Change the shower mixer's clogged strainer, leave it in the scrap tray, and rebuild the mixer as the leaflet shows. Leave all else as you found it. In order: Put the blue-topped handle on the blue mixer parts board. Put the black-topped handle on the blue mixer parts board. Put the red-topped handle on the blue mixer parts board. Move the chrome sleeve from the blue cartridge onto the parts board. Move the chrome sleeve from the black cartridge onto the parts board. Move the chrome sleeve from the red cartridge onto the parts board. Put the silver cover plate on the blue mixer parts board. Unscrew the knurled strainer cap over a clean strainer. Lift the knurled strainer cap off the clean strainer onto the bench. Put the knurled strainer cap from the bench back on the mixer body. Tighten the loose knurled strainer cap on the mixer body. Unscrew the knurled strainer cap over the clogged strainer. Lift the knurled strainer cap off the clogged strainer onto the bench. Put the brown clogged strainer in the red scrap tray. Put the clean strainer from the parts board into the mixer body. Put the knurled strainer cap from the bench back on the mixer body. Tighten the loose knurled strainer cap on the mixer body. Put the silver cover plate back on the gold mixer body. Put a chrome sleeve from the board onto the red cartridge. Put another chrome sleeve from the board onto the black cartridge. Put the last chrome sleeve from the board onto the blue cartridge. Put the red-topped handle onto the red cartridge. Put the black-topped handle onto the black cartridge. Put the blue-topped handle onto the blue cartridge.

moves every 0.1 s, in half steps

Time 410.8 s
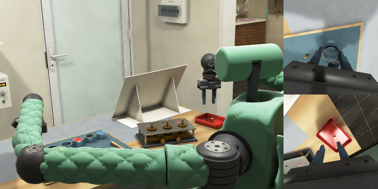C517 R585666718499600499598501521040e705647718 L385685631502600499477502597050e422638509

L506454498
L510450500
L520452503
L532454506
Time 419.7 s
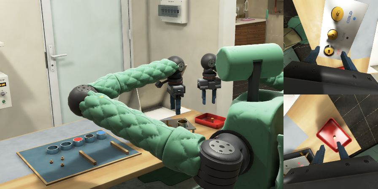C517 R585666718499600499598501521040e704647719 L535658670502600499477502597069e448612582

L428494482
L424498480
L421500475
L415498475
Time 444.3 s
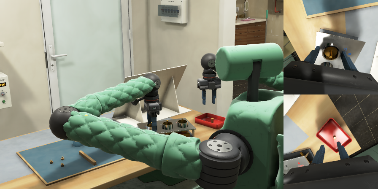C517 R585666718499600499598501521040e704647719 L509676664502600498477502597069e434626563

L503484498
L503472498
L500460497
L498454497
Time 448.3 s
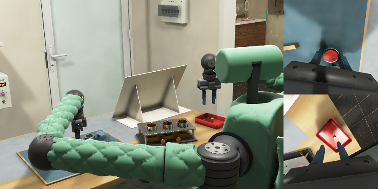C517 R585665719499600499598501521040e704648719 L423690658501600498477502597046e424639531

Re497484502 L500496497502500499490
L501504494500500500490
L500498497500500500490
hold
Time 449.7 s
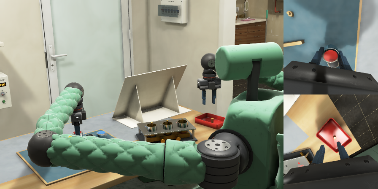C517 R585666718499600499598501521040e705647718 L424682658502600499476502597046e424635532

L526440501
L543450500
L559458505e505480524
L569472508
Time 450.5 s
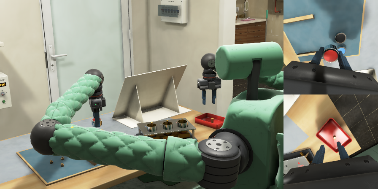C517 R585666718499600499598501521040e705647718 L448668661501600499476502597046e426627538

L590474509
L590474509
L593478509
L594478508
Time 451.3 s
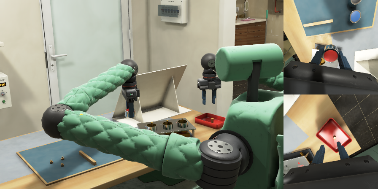C517 R585666718499600499598501521040e704647719 L487659666501600499476502597046e432620554

L597490509
L594492508
L592492508e528488559
L587496509
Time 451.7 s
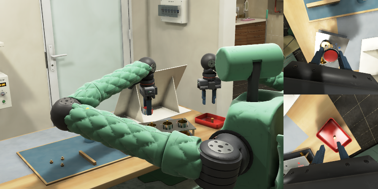C517 R585666718499600499598501521040e704647719 L507658668501600498476502597046e437618565

L588496506
L589498505
L582496505
L578498506
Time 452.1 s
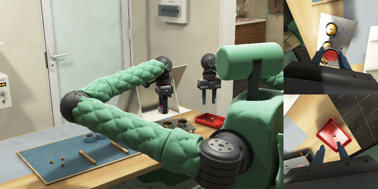C517 R585666718499600499598501521040e704646719 L525658670501600498476502597046e443615576

L573498507
L568500506
L562504505
L555508503
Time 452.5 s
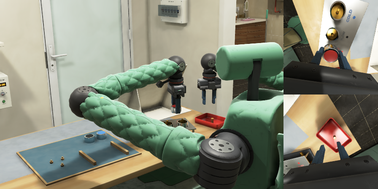C517 R585666718499600499598501521040e704646719 L539659672502600498476502597046e449614585

L541518501
L526528501
L513530500
L506526498
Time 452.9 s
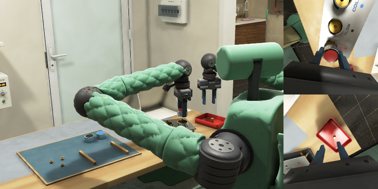C517 R585666718499600499598501521040e704646719 L545664673502600498476502597046e452617589

L503514498
hold
hold
hold
hold
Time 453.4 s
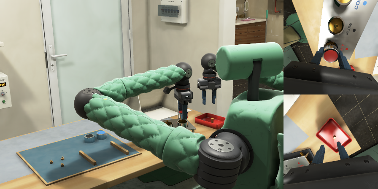C517 R585666718499600499598501521040e704646719 L545666673502600499476502597046e452618590

L500498497
hold
L503500498
L503500498
L500502497
Le502502503
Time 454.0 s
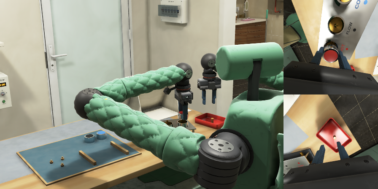C517 R585666718499600499598501521040e704646719 L546667673502600499476502597046e452618590

L499502496
L502500496
L502500496
L502502499
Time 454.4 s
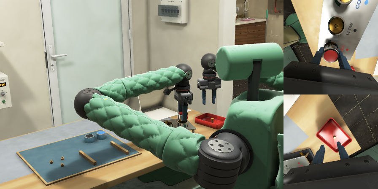C517 R585666718499600499598501521040e704646719 L546668673502600499476502597046e452618590

L500504497
L502506496
L502506496
L503504498
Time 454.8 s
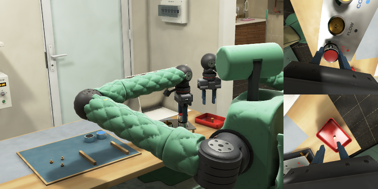C517 R585666718499600499598501521040e704647719 L546670673502600499476502597046e452619590

L503502498
L503502498
L503502498
L503502498
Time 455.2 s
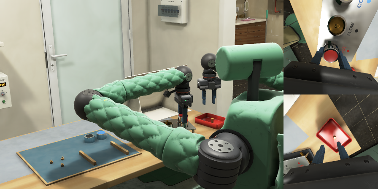C517 R585666718499600499598501521040e704647719 L546671673501600499476502597046e452619590

L503502498
L503502498
hold
hold
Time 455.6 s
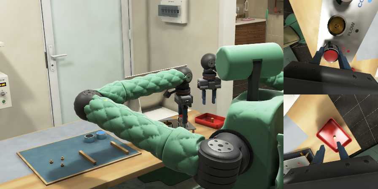C517 R585666718499600499598501521040e704647719 L545671673501600499476502597046e452619590

hold
L502498496
hold
L502498496
hold
L500498497
hold
hold
hold
hold
hold
L500496497
hold
hold
hold
hold
L500494497
hold
L500496497
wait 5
L500498497500500500520
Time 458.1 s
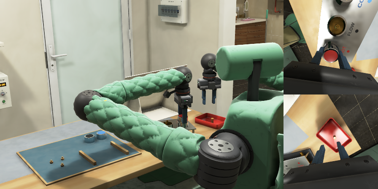C517 R585666718499600499598501521040e704646719 L545671673502600499476502597046e451620590

hold
hold
hold
hold
hold
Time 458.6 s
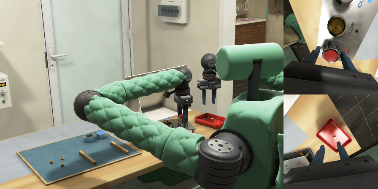C517 R585666718499600499598501521040e704646719 L545671673502600498476502597066e451620590

L500484497
L500472497
L502462496
L500458497
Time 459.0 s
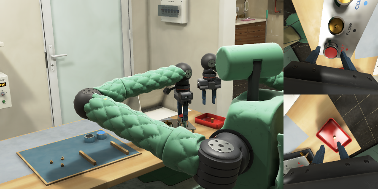C517 R585666718499600499598501521040e704646719 L545666673502600499476502597066e452618589

L490452497
L479450496
L462460494
L445478494
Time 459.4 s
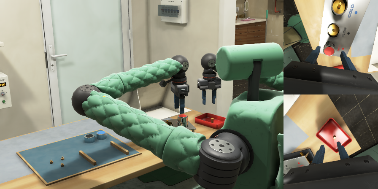C517 R585666718499600499598501521040e704646719 L540658672502600499476502597066e450614586

L430490494
L427496493
L422496494
L421496495
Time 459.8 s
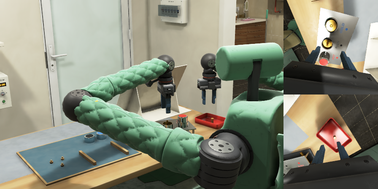C517 R585666718499600499598501521040e704647719 L524657672502600499476502597066e444615577

L419496496
L412498494
L410496491
L409496489e478508459
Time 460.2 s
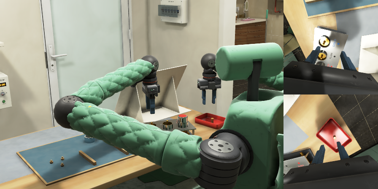C517 R585666718499600499598501521040e704647719 L505657671502600498476502597066e438618568

L407498491
L406502492
L406506492
L408510492
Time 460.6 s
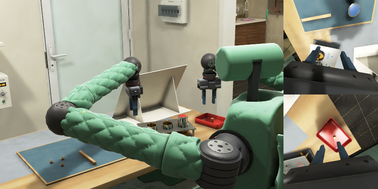C517 R585666718499600499598501521040e704647719 L486658670502600499476502597066e433620558

L407514493
L412516494e487516477
L411518495
L415516495
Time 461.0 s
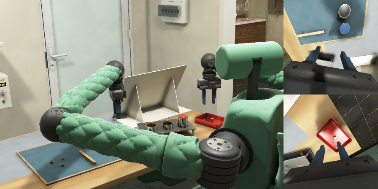C517 R585666718499600499598501521040e705646718 L467662669502600498476502597066e430623551

L414520493
L417514493
L421514492
L420516491
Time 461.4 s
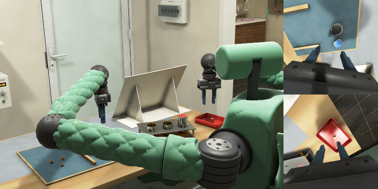C517 R585666718499600499598501521040e705646718 L449666668502600498476502597066e428627545

L428524492e497516492
L437534493
L452544494
L468550494
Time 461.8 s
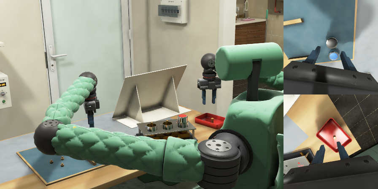C517 R585666718499600499598501521040e704647718 L437674667502600498476502597066e427631542

L481552495
L492552496
L499548498e502524509
Re494498505 L502540499
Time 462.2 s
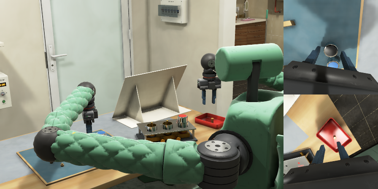C517 R585666718499600499598501521040e704647718 L435686667502600498476502597066e426636541

L500532497
L500522497
L501518494
L500504497
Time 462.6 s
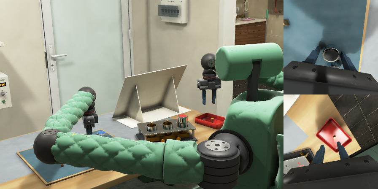C517 R585666718499600499598501521040e704647718 L435690667502600498476502597066e426638541

hold
L502496499500500500460
L502496499500500500460
L500498497500500500460
L500498497500500500460
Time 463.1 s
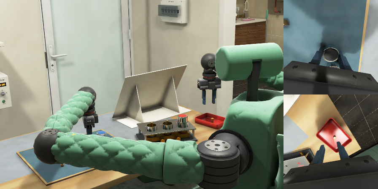C517 R585666718499600499598501521040e704647718 L435690667502600498476502597046e426638541

L500498497500500500490
L500498497500500500490
L500498497500500500490
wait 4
L500484497
L500470497
L502456499
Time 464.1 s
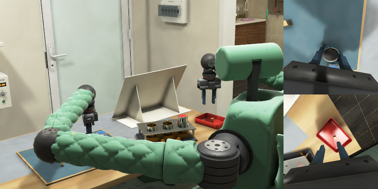C517 R585666718499600499598501521040e704647718 L435687667502600498476502597046e426637541

L503450498
L509444498
L518442497
L535444496
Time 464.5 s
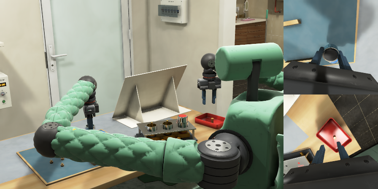C517 R585666718499600499598501521040e704647718 L438676667502600498476502597046e426633542

L550448497
L564456499
L577462502e509482525
L584468501
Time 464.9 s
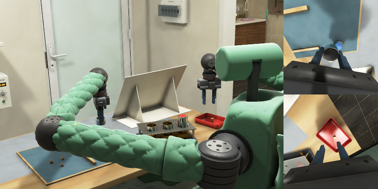C517 R585666718499600499598501521040e704647718 L452668668502600498476502597046e427628544

L590468499
L594468498
L595470495e513484533
L596472497
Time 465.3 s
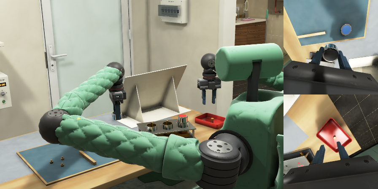C517 R585666718499600499598501521040e704647718 L471662668501600498476502597046e429624549

L596474500
L598476500
L596482500
L597488499e521488547
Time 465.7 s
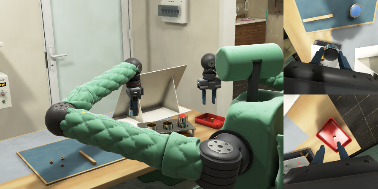C517 R585666718499600499598501521040e704647719 L491658668502600498476502597046e433620557

L593492499
L590494499
L590498499
L586498497
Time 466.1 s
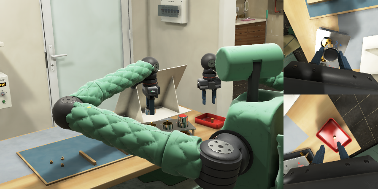C517 R585666718499600499598501521040e704647719 L510658669502600498476502597046e437618566

L580498496
L573498497
L562504498
L548518496
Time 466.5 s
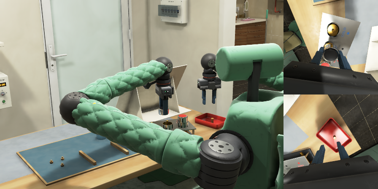C517 R585666718499600499598501521040e704647719 L525659669502600498476502597046e442617574

L532530496
L515532496
L506528498
L500516497
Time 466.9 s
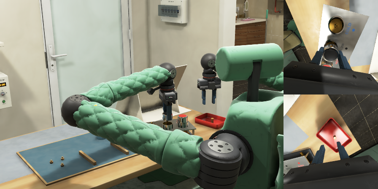C517 R585666718499600499598501521040e704647719 L527666669502600498476502597046e443620577

L500506497
L500498497
hold
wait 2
L499498496
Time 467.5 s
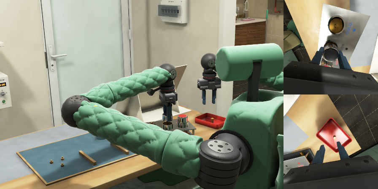C517 R585666718499600499598501521040e704647719 L527666669502600498476502597046e442621577

L499500496
L500502497
L500502497
L500502497
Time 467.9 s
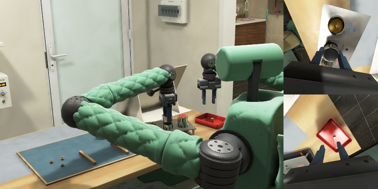C517 R585666718499600499598501521040e704647719 L527667668502600498476502597046e442621577

L500502497
L500502497
L500502497
L500504497
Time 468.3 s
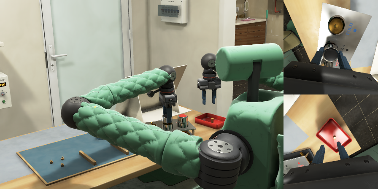C517 R585666718499600499598501521040e704647719 L527669668502600498476502597046e442622577

L500504497
L500504497
L500502497
L500502497
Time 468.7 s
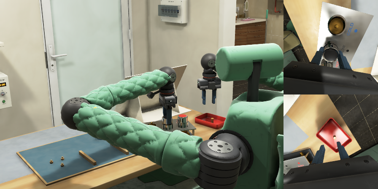C517 R585666718499600499598501521040e704647719 L527670668502600498476502597046e442623577

L500502497
L500502497
L500500497
L500500497
hold
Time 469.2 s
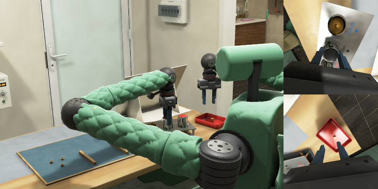C517 R585666718499600499598501521040e704647719 L527670668502600498476502597046e442623577

hold
hold
hold
L500500497
L500498497
hold
L500496497
hold
hold
hold
L500494497
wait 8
L500496497
hold
hold
hold
L500498497500500500520
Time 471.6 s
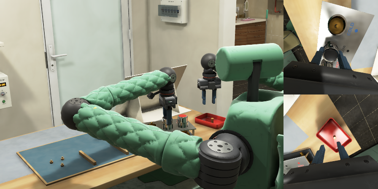C517 R585666718499600499598501521040e704647719 L527670668502600498476502597046e442623577

hold
hold
hold
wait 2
L500482497
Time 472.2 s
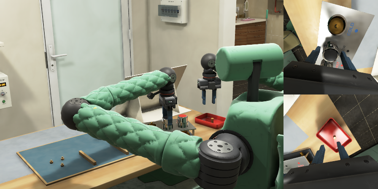C517 R585666718499600499598501521040e704647719 L527670668502600498476502597066e442623577

L500466497
L500454497
L498452497
L483450498
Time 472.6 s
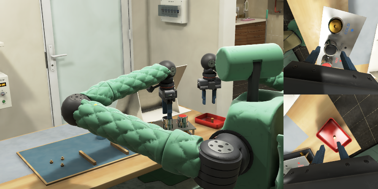C517 R585666718499600499598501521040e704647719 L527662668502600498477502597066e443619576

L467456500
L447470500
L434486503
L424496506
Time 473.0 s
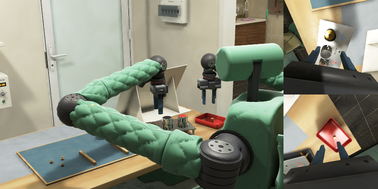C517 R585666718499600499598501521040e704647719 L515657669502600498476502597066e440617571

L420498508
L416498506
L412498507501500502500
L409502507e487510473
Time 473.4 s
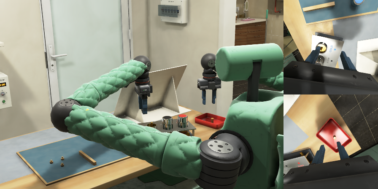C517 R585666718499600499598501521040e704647719 L497657672502600498476502597066e436620564

L411506505
L409510507
L409516507
L412522507
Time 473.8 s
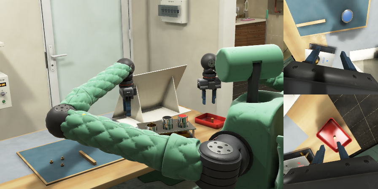C517 R585666718499600499598501521040e704648719 L478660674502600498476502597066e433623558

L412524507
L415524507e493518490
L416524506
L421526505
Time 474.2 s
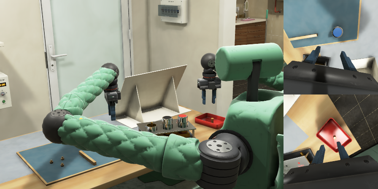C517 R585666718499600499598501521040e704647719 L460666675502600498476502597066e431626554

L428534505
L442542504
L458554502
L476558498e498532504
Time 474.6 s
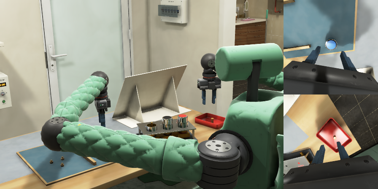C517 R585666718499600499598501521040e704647718 L449676677502600498476502597066e430632552

Re495498504 L489556496
L499552496
L502550496e502532509
L500536497
